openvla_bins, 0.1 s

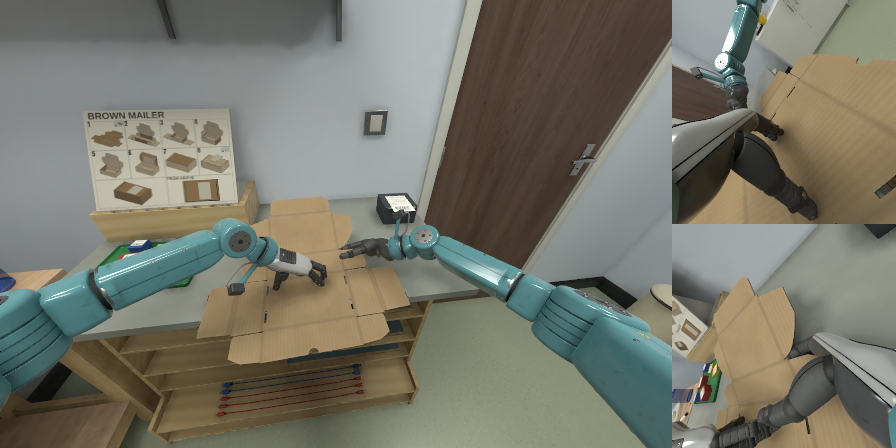R 15 83 618, -96 25 -15, -15 3 99, 72, tips 15 4 125, 19 93 125, 4 90 125. L -95 155 579, -2 66 75, -99 10 -12, 96, tips 15 13 123, 21 -105 124, 3 -107 125. Base. Head -7 34. Camera 1350, 0 -83 -56

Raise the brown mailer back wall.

128 128 128 128 128 128 188 128 128 128 128 127 128 128 128 128 128 128 128 128 128 128 254 128 128 128 128 128 128 128 128 128 128 128 128 128 128
